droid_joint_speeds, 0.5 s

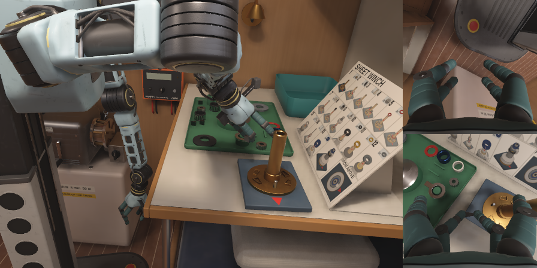R joints 109 38 -124 121 -133 50 -7, 510 -76 995, 59 22 -78, 35 -94 0, 112, tips 19 -80 124, 19 80 124, -19 14 133, -19 -15 133. L joints 16 5 -111 17 -98 25 -125, 159 202 462, -20 2 -98, -90 -40 18, 46, tips 19 31 131, 19 -31 131, -19 -31 131, -19 31 131. Torso joints 753. Base. Camera 228 -750 1358, 18 86 -47, 98 -18 5

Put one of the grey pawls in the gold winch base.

[0.05, -0.01, 0.03, 0.06, 0.03, 0.54, 0.65, 0.00, 0.000, 0.000, 0.000, 0.000, 0.000, 0.000, 0.000, 0.000, 0.000, 0.000, 0.000, 0.000, -0.02, -0.03, 0.04, -0.07, 0.04, 0.00, -0.08, 0.58, 0.000, 0.000, 0.000, 0.000, 0.000, 0.000, 0.000, 0.000, 0.000, 0.000, 0.000, 0.000, 0.000, 0.000, 0.000, 0.000]
